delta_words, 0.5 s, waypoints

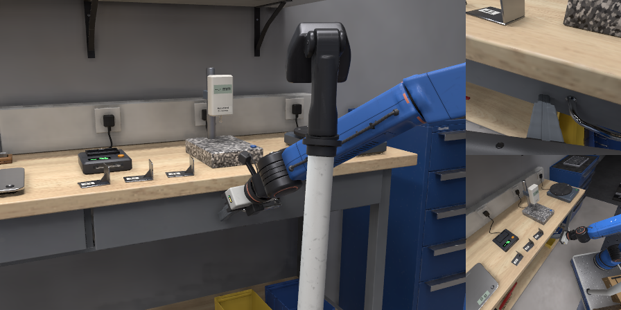R -27 426 1181, -48 59 65, 81 1 58, 0. Camera 1214, 0 21 98, 100 1 0

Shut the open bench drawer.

R left 10 up 1 away 23 tipaway 0
